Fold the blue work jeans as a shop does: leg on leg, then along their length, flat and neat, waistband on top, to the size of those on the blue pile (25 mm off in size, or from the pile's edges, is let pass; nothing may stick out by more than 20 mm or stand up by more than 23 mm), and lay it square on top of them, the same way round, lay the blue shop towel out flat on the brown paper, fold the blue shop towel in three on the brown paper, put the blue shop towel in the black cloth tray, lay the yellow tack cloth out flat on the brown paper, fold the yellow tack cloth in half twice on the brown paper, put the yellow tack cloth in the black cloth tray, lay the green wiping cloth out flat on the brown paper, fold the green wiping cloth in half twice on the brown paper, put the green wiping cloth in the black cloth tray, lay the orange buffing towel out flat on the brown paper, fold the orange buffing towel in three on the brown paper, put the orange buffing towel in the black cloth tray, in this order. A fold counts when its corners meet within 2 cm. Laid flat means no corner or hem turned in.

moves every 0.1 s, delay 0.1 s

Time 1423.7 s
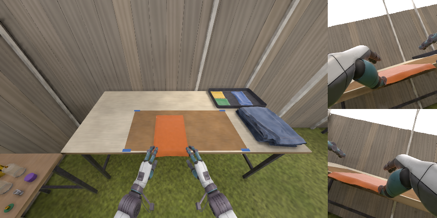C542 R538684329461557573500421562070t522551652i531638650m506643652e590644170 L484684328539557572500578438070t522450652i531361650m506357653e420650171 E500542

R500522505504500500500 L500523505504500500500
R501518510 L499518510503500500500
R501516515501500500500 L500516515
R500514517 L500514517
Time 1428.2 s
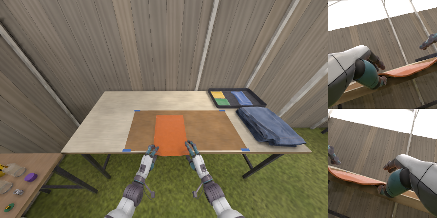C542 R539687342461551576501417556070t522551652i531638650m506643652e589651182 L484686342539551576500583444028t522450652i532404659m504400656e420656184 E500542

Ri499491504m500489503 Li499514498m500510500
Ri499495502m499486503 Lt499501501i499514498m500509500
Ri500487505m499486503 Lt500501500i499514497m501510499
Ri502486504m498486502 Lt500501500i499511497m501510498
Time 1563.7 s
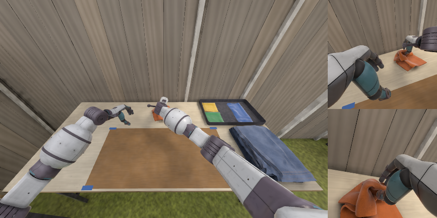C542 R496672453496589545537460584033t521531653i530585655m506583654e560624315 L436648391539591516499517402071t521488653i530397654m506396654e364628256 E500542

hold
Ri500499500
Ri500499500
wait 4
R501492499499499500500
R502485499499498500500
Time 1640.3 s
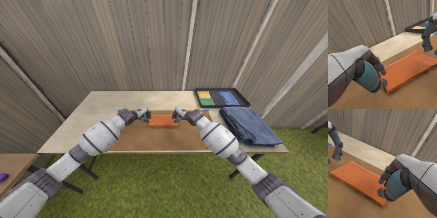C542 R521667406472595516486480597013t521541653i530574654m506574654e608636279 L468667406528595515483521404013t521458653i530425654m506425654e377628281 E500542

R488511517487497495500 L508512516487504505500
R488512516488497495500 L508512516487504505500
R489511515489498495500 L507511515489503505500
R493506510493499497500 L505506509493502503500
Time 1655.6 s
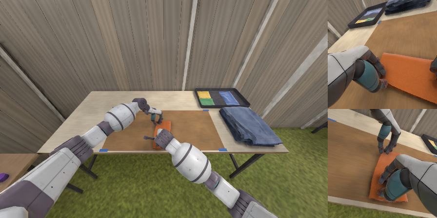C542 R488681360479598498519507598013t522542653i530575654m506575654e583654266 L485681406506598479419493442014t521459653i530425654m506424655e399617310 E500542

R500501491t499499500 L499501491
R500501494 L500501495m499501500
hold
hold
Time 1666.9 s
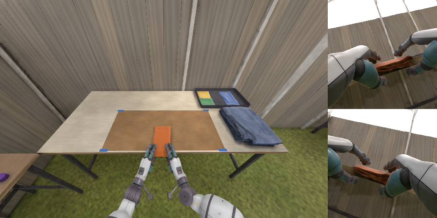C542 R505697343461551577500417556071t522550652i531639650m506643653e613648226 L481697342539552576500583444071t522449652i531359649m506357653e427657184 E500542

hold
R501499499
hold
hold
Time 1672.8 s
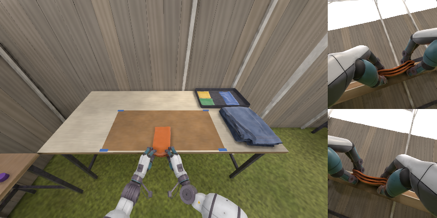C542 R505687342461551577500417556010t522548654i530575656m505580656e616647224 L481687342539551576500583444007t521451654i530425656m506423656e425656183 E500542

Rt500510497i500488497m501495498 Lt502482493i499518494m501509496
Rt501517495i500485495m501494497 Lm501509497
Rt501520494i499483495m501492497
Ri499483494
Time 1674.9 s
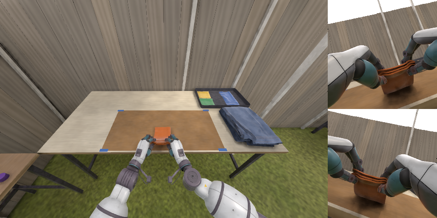C542 R505664351461560569500425566004t522550654i530573656m506575654e620644229 L480663351539561569500575434003t521451654i530428656m506428655e419658190 E500542

L500497501
hold
hold
hold
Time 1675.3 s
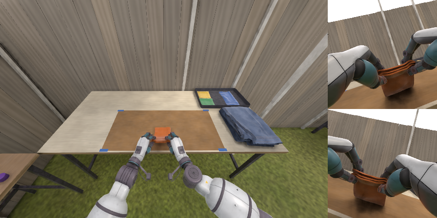C542 R505661352461561569500426567004t522550654i530573656m506575654e621643231 L480661352539562569500574433003t521451654i530428656m506428655e418658192 E500542

hold
R500488508498500500500e507495516 L500488508498500500500
R500476516496500500500 L500476516496500500500
R500470521495500500500 L500471520495500500500
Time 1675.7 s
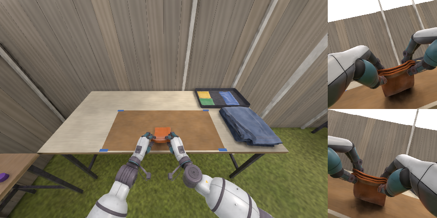C542 R505659353461562568501426567004t522550654i530573656m506575654e622642233 L480659354539562568500574433003t521451654i530428656m506428655e418658194 E500542

R500472520494500499500 L500473519494500500500
R500471518495499499500e509485536 L499472518494500500500e490504535
R500472517495499500500 L499471518495500500500
R499472519495500500500 L500472519495500500500
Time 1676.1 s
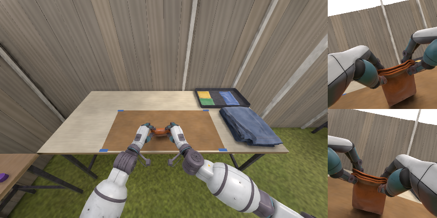C542 R505647361461567563500432573004t522550654i530573656m506575654e625637247 L480646361539568563501568427003t521451654i530428656m506428655e415661207 E500542

R500472521495500500500 L500472520495500500500
R500472521495500500500e504483534 L499473521495500500500
R501473521495500500500 L499474522496500500500
R501474522495500500500 L499474522496500500500
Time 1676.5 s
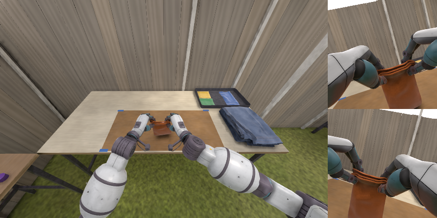C542 R505635370461572558500437578004t522550654i530573656m506575654e626631262 L480635370539572558501562422003t521451654i530428656m506428655e414662225 E500542

R501475523495500500500 L499474522495500500500
R500474523496500500500 L499473522495500500500
R500474523495500500500e499480531 L500474522495500500500
R501476525495500500500 L500477524495500500500
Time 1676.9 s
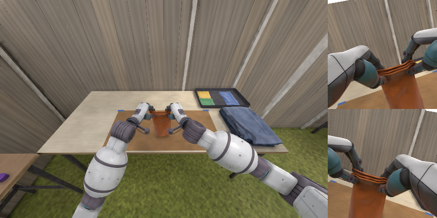C542 R505624380461575553500443582004t522550654i530573656m506575654e626625275 L480623380539576552501557418003t521451654i530428656m506428655e414660244 E500542

R501477526496500500500 L500478527496500500500
R500480526496500500500 L499480528496500500500
R500479527496500500500 L499479527496500500500
R500479527496500500500e495480527 L500479527496500500500
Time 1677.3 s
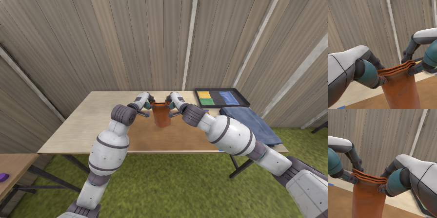C542 R505614391461579547500449586004t522550654i530573656m506575654e624617288 L480614391539579547501551414003t521452654i530428656m506429655e415656263 E500542

R500480528496500500500 L500480527496500500500
R501484530496500500500 L500484529496500500500
R501488531497500500500 L499488531497500500500
R500491532498500500500 L499491532498500500500
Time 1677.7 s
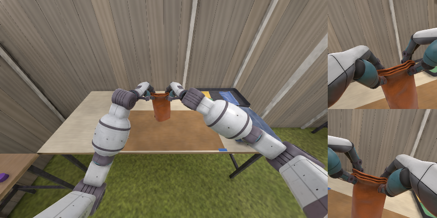C542 R505606403461582542500455589004t521550654i530573656m506575654e621610299 L480606403539582542501545411003t521452654i530429656m506429655e417649280 E500542

R500492532498500500500 L499493533498500500500
R501493533498500500500e490486519 L499494533498500500500
R501494531498500500500 L499494531498500500500
R501497519 L500496519
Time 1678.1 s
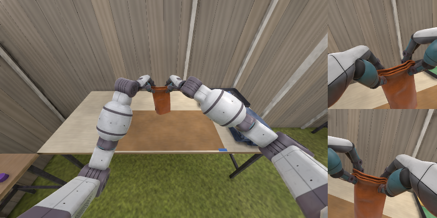C542 R505603417461584538500458591004t521549654i530573656m506575654e616604307 L480603417539584538500542409003t520452654i530429656m506429655e420642293 E500542

L499499506
hold
hold
hold
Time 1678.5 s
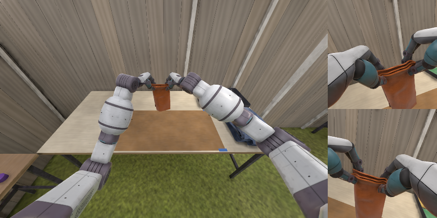C542 R505602422461584537500459591004t521549654i530573656m506575654e614603309 L480602422539584537500540409003t521452654i530429656m506429655e420639296 E500542

L500501501
hold
hold
R500499500
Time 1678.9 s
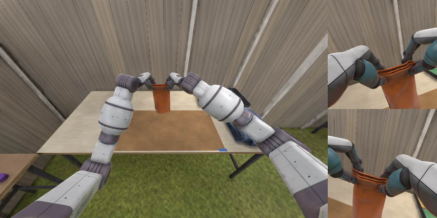C542 R505602422461584538500459591004t521549654i530573656m506575654e614603309 L480602422539584538500541409003t520452654i530429656m506429655e420639296 E500542

hold
hold
hold
hold
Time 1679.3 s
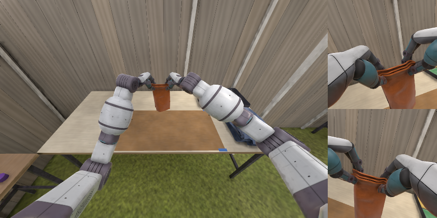C542 R505602422461584538500459591004t521549654i530573656m506575654e614603310 L480602422539584538500541409003t520452654i530429656m506429655e420639297 E500542

hold
hold
hold
hold
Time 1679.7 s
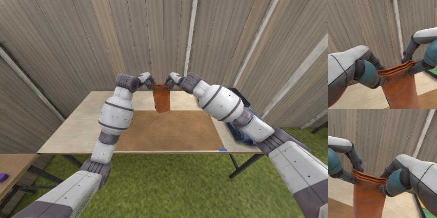C542 R505602422461584538500459591004t521549654i530573656m506575654e614603309 L480602422539584538500541409003t520452654i530429656m506429655e420639297 E500542

hold
hold
hold
hold
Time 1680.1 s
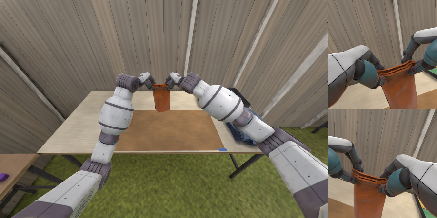C542 R505602422461584538500459591004t521549654i530573656m506575654e614603309 L480602422539584538500541409003t520452654i530429656m506429655e420639297 E500542

hold
hold
hold
hold
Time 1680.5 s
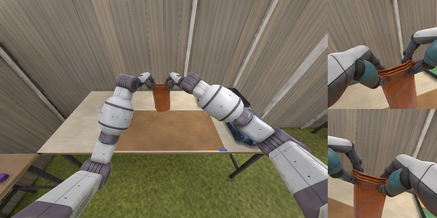C542 R505602422461584538500459591004t521549654i530573656m506575654e614603309 L480602422539584538500541409003t520452654i530429656m506429655e420639297 E500542

hold
hold
hold
hold
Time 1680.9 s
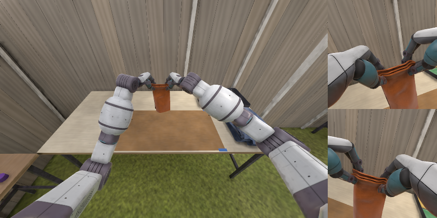C542 R505602422461584538500459591004t521549654i530573656m506575654e614603309 L480602422539584538500541409003t520452654i530429656m506429655e420639297 E500542

hold
hold
hold
hold
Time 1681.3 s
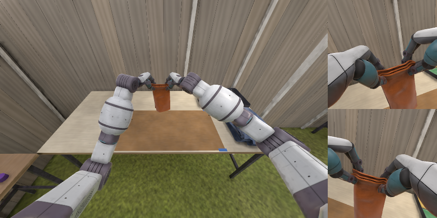C542 R505602422461584538500459591004t521549654i530573656m506575654e614603309 L480602422539584538500541409003t520452654i530429656m506429655e420639297 E500542

hold
B501498500
B502496500
B503493500
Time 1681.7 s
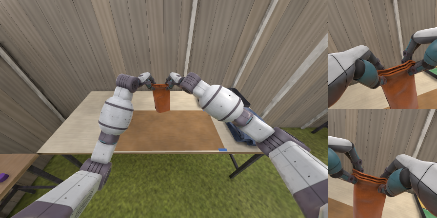C542 R505602422461584538500459591004t521549654i530573656m506575654e615603310 L480602422539584538500541409003t520452654i530429656m506429655e421639297 E500542

B503491500
B504488500
B505486500
B506484500
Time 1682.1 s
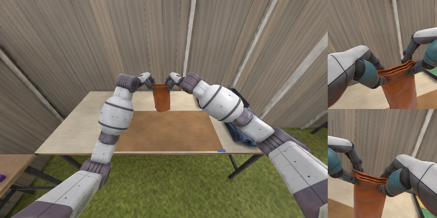C542 R505602422461584538500459591004t521549654i530573656m506575654e614603309 L480602422539584538500541409003t520452654i530429656m506429655e421639296 E500542

B507482500
B508479500
B509477500
B510475500
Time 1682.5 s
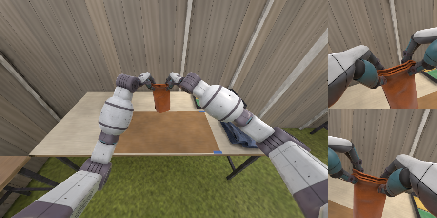C542 R505602422461584538500459591004t521549654i530573656m506575654e615603309 L480602422539584538500541409003t520452654i530429656m506429655e421639297 E500542

B510474500
B511472500
B511470500
R501500500 B512468501
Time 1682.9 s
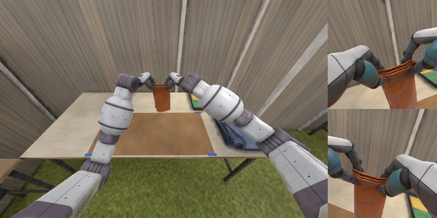C542 R505602422461584538500459591004t521549654i530573656m506575654e614603309 L480602422539584538500541409003t520452654i530429656m506429655e421639297 E500542

B513467501
B513466500
B513464500
B514463500
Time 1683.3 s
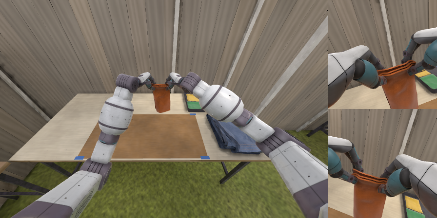C542 R505602422461584538500459591004t521549654i530573656m506575654e614603309 L480602422539584538500541409003t521452654i530429656m506429655e420639297 E500542

B514462500
B514462500
B515461500
B515461500
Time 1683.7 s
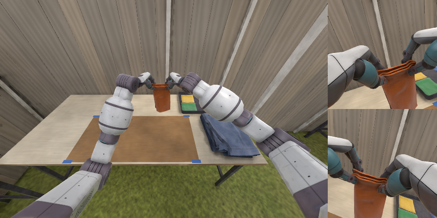C542 R505602422461584538500459591004t521549654i530573656m506575654e614603309 L480602422539584538500541409003t521452654i530429656m506429655e420639297 E500542

B515461500
B515460500
B516460500
B515460501
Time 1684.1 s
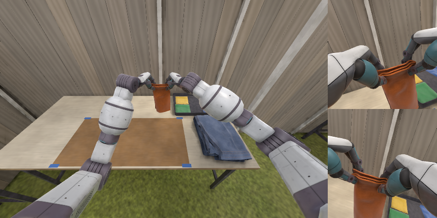C542 R505602422461584538500459591004t521549654i530573656m506575654e614603309 L480602422539584538500541409003t521452654i530429656m506429655e421639296 E500542

B515461500
B515461500
B515462500
B514462501
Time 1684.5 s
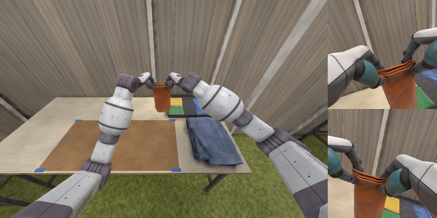C542 R505602422461584538500459591004t521549654i530573656m506575654e614603309 L480602422539584538500541409003t521452654i530429656m506429655e420639297 E500542

B514463500
B514464500
B513466500
B512467500
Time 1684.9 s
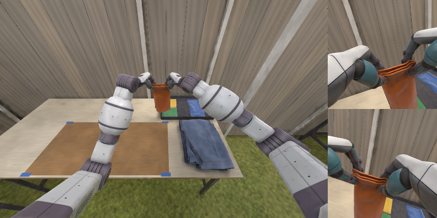C542 R505602422461584538500459591004t521549654i530573656m506575654e614603309 L480602422539584538500541409003t521452654i530429656m506429655e420639297 E500542

B512468500
B512470500
B511472500
B510473500
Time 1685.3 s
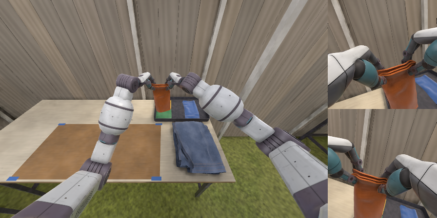C542 R505602422461584538500459591004t521549654i530573656m506575654e614603309 L480602422539584538500541409003t521452654i530429656m506429655e420639297 E500542

B509475500
B509477500
B508479500
B507482501
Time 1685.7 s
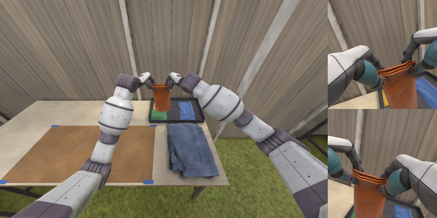C542 R505602422461584538500459591004t521549654i530573656m506575654e614603309 L480602422539584538500541409003t521452654i530429656m506429655e420639297 E500542

B506484501
B505486500
B504488500
B504491500
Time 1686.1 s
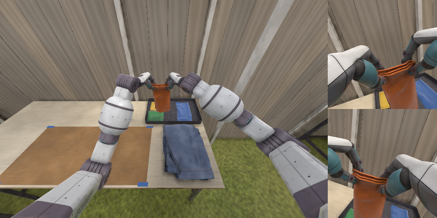C542 R505602422461584538500459591004t521549654i530573656m506575654e614603309 L480602422539584538500541409003t521452654i530429656m506429655e420639296 E500542

B503493500
B502495500
hold
hold
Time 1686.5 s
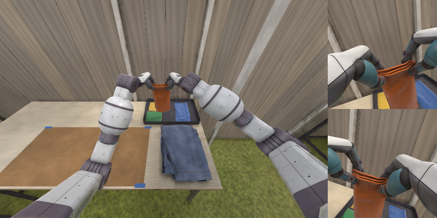C542 R505602422461584538500459591004t521549654i530573656m506575654e614603309 L480602422539584538500541409003t521452654i530429656m506429655e420639296 E500542

hold
hold
hold
hold
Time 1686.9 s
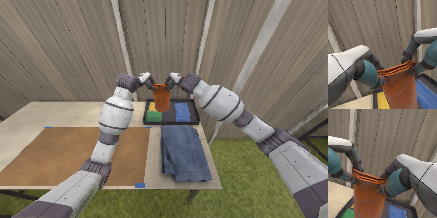C542 R505602422461584538500459591004t521549654i530573656m506575654e614603309 L480602422539584538500541409003t521452654i530429656m506429655e421639297 E500542

hold
R500500500 L500500500
hold
hold
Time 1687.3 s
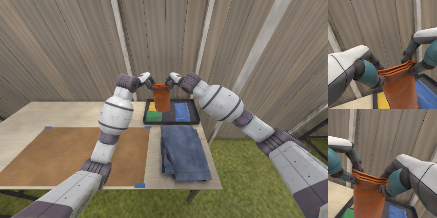C542 R505602422461584538500459591004t521549654i530573656m506575654e614603309 L480602422539584538500541409003t521452654i530429656m506429655e420639297 E500542

hold
hold
hold
hold
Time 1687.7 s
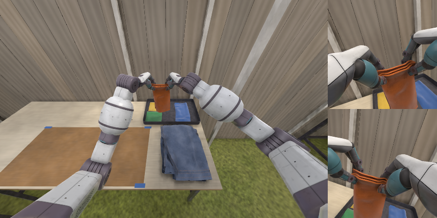C542 R505602422461584538500459591004t521549654i530573656m506575654e614603309 L480602422539584538500541409003t521452654i530429656m506429655e420639297 E500542

hold
R504503508 L504503509
R508506517501500500500 L507505517501500500500
R509507522 L509507521e498491511
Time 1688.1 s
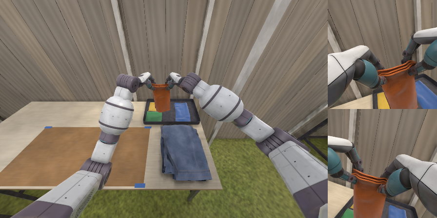C542 R505602423461584538500459591004t521549654i530573656m506575654e614603310 L481602424539584538500541409003t520452654i530429656m506429655e421639298 E500542

R509506522 L509507522e490487512
R509505521501500500500 L508506521501500500500
R509505521 L508506520
R509507520 L508507520501500500500
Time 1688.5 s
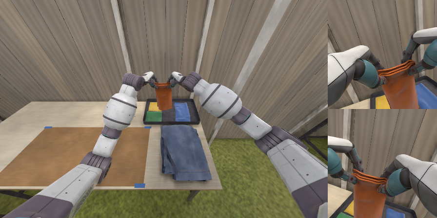C542 R509605433461583539500458591004t521549654i530573656m506575654e613602311 L485605433539584538500542409003t521452654i530429656m506429655e421635302 E500542

R509506521501500500500 L509506520e506493510
R509506521 L509505520e498489512
R509507521501500500500 L508506521501500500500e493486513
R509506520 L508506521502500500500
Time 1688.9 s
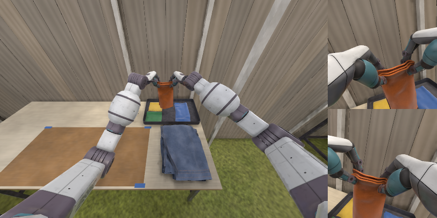C542 R513608442461583539500457590004t521549654i530573656m506575654e611601313 L489608442539584539500542409003t521452654i530429656m506429655e422631307 E500542

R510505520502501500500 L508506520
R509506520e495496506 L508506519e507492510
R508508520 L508507520e500488511
R506509521501500500500 L506509521502500500500e495485511
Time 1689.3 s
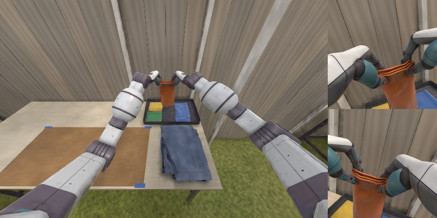C542 R517611451461583541500456590004t521550654i530573656m506575654e609599316 L492611451539583540500543410003t521452654i530429656m506429655e424626312 E500542

R504510521 L503511521
R504510520502500500500 L503511520
R506510519 L506511520501499499500e503488511
R507511520 L506510520502499500500e497484512
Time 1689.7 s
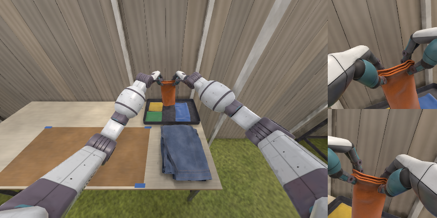C542 R520615460461582542500455589004t521550654i530573656m506575654e605597319 L495615460539582541499545410003t521452654i530429656m506429655e425621317 E500542

R506509521501500500500 L504509520
R505509521502500500500 L504510520501500500500
R505510520 L504511520501500500500
R504509521501501500500 L503509521502500500500
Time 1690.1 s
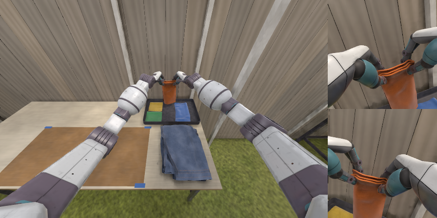C542 R522620470461581543500453589004t521550654i530573656m506575654e600595323 L497620469539582542500546411003t521452654i530429656m506429655e427614322 E500542

R501506522502501500500 L501507522
R500507522 L499507522502500500500
R500507521 L500507520
R500503513501500499500 L500504513
